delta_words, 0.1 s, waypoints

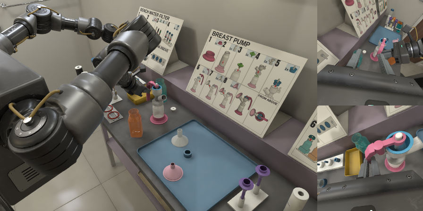R -89 573 913, 49 68 55, 60 20 -78, 8. L -116 468 1016, 70 47 -54, -61 0 -79, 51. Base. Camera 710, -3 59 81, 100 6 0

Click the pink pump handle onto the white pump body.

R right 1 down 2 tipaway 0 close 8 L near 1 tipaway 0 B500500500
